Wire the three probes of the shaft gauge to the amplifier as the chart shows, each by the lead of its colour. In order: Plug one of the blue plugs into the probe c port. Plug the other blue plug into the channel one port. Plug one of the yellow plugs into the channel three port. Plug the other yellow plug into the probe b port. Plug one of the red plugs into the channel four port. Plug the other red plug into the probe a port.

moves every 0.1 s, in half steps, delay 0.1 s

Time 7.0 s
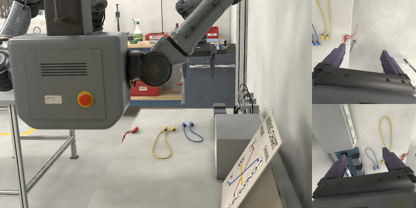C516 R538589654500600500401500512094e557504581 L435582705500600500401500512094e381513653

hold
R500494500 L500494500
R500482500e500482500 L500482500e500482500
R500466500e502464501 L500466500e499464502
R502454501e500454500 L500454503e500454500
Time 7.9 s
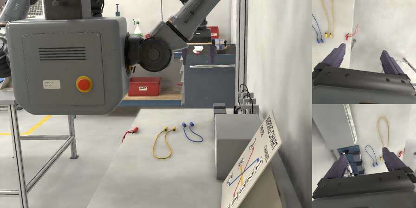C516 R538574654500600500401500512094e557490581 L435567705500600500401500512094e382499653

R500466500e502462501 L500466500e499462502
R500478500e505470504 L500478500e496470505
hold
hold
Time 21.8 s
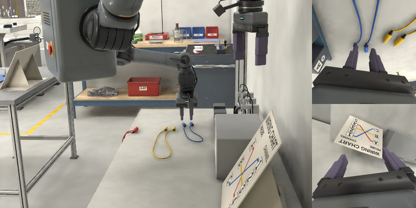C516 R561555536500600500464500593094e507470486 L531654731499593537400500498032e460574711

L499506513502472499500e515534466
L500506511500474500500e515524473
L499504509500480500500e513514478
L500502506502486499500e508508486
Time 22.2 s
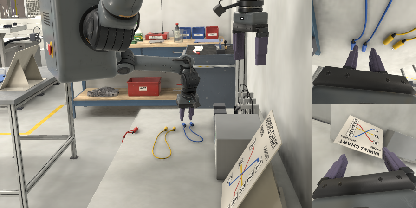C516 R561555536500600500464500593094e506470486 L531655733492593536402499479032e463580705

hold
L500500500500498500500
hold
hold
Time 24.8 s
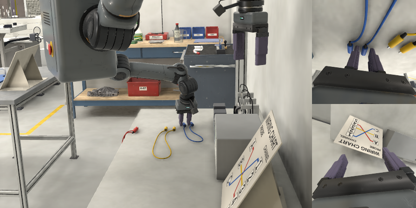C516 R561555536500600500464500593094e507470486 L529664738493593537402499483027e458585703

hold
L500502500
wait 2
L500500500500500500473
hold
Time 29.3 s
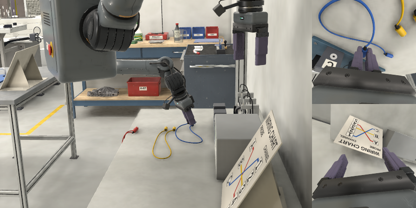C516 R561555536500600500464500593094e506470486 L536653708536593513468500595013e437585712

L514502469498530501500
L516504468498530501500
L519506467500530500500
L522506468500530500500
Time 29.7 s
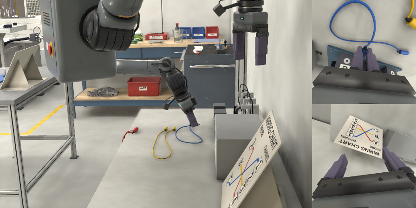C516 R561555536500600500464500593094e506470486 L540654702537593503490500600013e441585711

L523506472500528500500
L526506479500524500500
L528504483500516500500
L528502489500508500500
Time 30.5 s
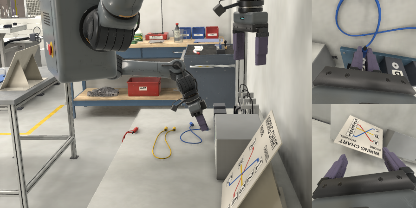C516 R561555536500600500464500593094e506470486 L550656695537593495513500599013e450585708

hold
L502498499
L504496500
L509496501
L509496501
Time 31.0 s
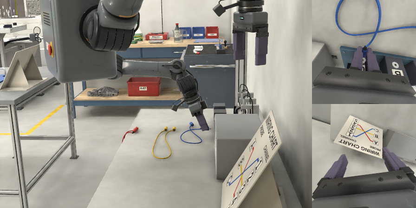C516 R561555536500600500464500593094e506470486 L550655695537593495512500599013e451585708

L507496502
L504498500502498499500
hold
hold
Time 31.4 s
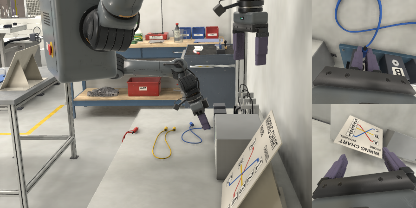C516 R561555536500600500464500593094e506470486 L552654695537593496512499599013e452584707

hold
hold
L502500499
L504500500
L506500500
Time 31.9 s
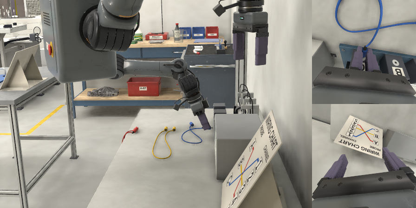C516 R561555536500600500464500593094e506470486 L552655695537593496512499599013e452584707

L506500500
L506500500
L506498500
L506498500
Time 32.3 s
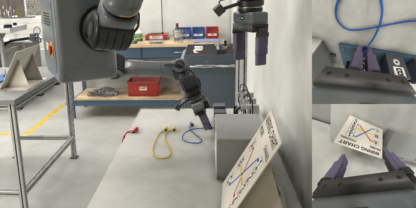C516 R561555536500600500464500593094e506470486 L553655695537593496512499599013e453584707

L508498499
L508498499499500498500
hold
L506498500
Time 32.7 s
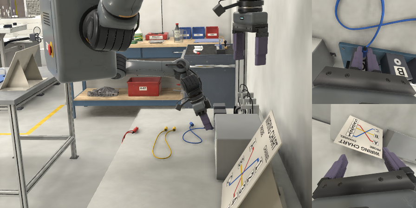C516 R561555536500600500464500593094e506470486 L554655695537593496512500599013e454584706

hold
L508498499
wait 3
L508498499499500498500
L510498498
hold
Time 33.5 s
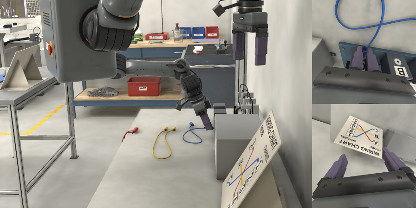C516 R561555536500600500464500593094e506470486 L554655695537593496512500599013e455584706

L510498498497500499500
L512498498
hold
L514498497
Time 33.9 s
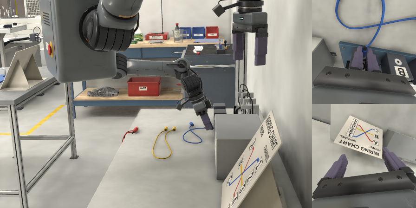C516 R561555536500600500464500593094e506470486 L554655695536593495512501599013e455584706

hold
L516496496497500499500
hold
L516496496499500498500
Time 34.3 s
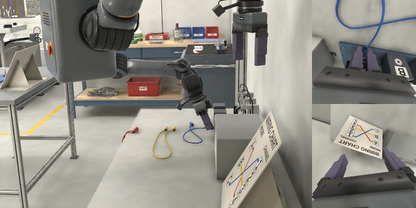C516 R561556537500600500464500593094e506470486 L555655695535593494512502599013e457584706

L515496494500500500500
hold
L513498495500500500500
L515498494
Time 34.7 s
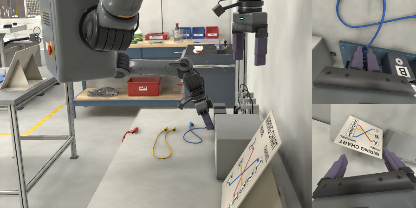C516 R561555537500600500464500593094e506470486 L555655694534594495512501599013e459583705

L516498496500500500500
hold
L517498495499500498500
L517496495499500498500
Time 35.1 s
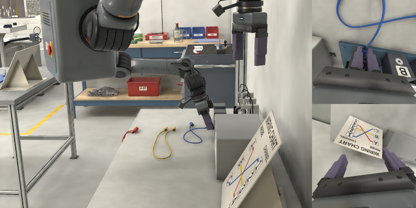C516 R561556537500600500464500593094e506470486 L555655694532595495512501599013e460583704

L517496495500500500500
hold
L517496495497500499500
L517496495497500499500
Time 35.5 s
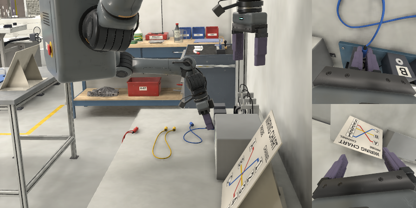C516 R561556537500600500464500593094e506470486 L555655694529595495512501599013e462582704

L506498500501500497500
hold
hold
hold
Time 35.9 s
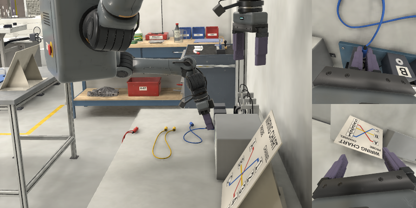C516 R561555536500600500464500593094e506470486 L555655694529596495512501599013e462582704

hold
L504498499
L502498499
hold
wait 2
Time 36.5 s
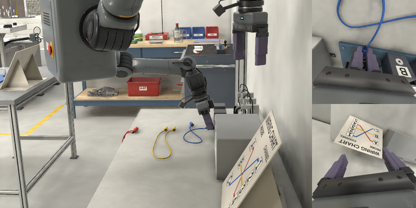C516 R561555536500600500464500593094e506470486 L555655694530595495512501599013e461582704

hold
hold
hold
hold
L500498500
L498500501
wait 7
L496500500
L494502500
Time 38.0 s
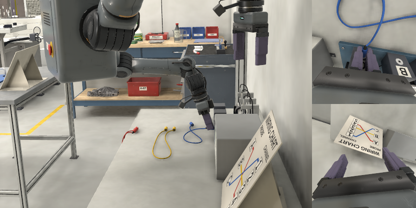C516 R561555536500600500464500593094e506470486 L555655694530595495512501599013e460583704

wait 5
L496502500501500502515
L496502501
hold
hold
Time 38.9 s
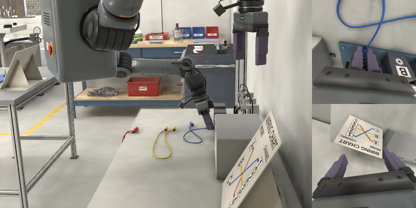C516 R561555536500600500464500593094e506470486 L555655694531595495512501599013e460583704

hold
hold
hold
L497488499
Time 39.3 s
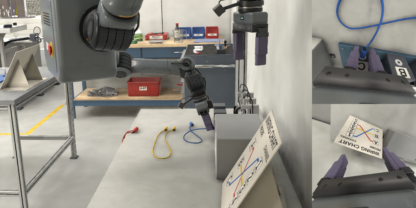C516 R561555536500600500464500593094e506470486 L555655695530595496512501599028e460583704

L492476501499500498500
L488466502500500496500
L486464501500500496500
L483474505500492496500
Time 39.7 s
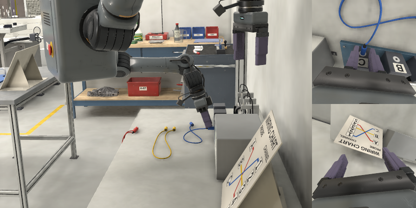C516 R561555536500600500464500593094e506470486 L553649695532595496512500599028e457582707

L482490509500482496500
L480500514501474497500
L481500522499470498500
L482502531500470500500
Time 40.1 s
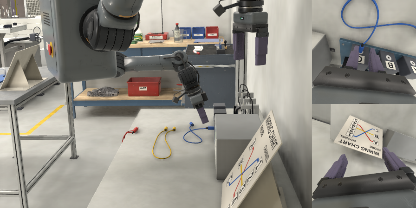C516 R561555536500600500464500593094e506470486 L549647697535594501497500600028e451583709

L481502535502470499500
L481504535501470497500
L482504537499470498500
L486504540500470500500
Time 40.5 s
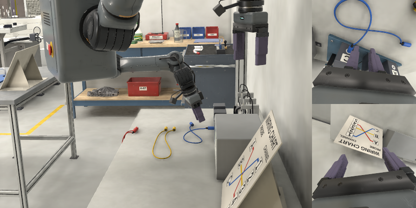C516 R561555536500600500464500593094e506470486 L544648705534593510474500596028e446584710

L488504541502470499500
L490504536501470497500
L492504533499470498500
L496502527500470500500
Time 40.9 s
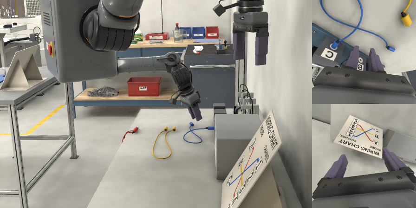C516 R561555536500600500464500593094e506470486 L542649713532593518452500588028e445585710

L499502524502470499500
L501502523502472499500
L497504525500472500500
L498504522500470500500
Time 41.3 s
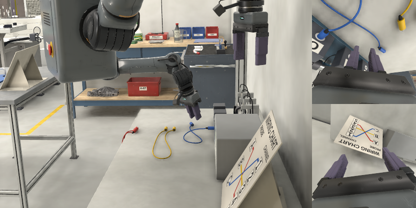C516 R561555536500600500464500593094e506470486 L541649719528593525433500575028e447586708

L499506520500470500500
L499506520500470500500
L498506522501470502500
L498506522501470502500
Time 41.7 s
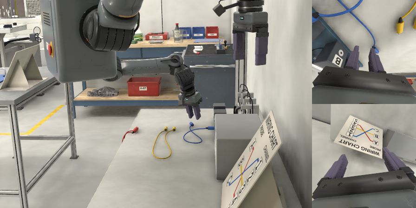C516 R561555536500600500464500593094e506470486 L541650724521593530418500557028e450587706

L499506520500470500500
L499506520502470499500
L498506518502470499500
L498508518500470500500e520496492
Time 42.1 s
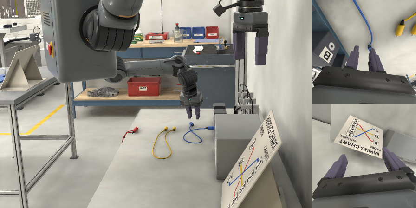C516 R561555536500600500464500593094e506470486 L541652729513593535407499537028e454588703

L498508518500470500500
L498506518500470500500
L497508514500470500500
L497510514500470500500
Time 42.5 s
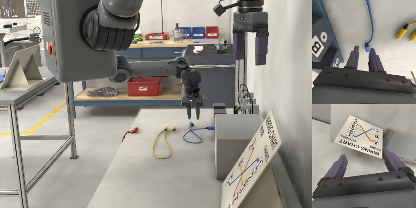C516 R561555536500600500464500593094e506470486 L540654732505593536401500514028e459587701

L499510515500470500500
L499508515503474501500
L498506511503476501500
L498506507500482500500
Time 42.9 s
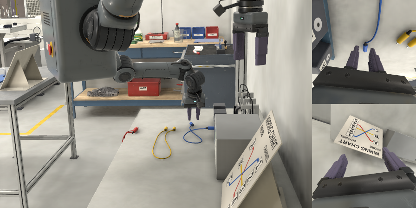C516 R561555536500600500464500593094e506470486 L540656736496593537400499492028e463586699

L500502504500488500500
L499500503500492500500
hold
hold
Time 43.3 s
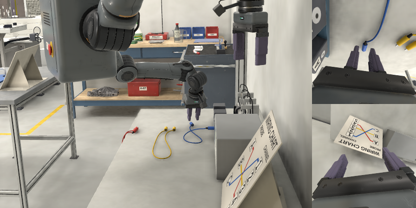C516 R561555536500600500464500593094e506470486 L540656736493593536401499483028e465586698

hold
L499502503
L498504505
L497504508
L497506508
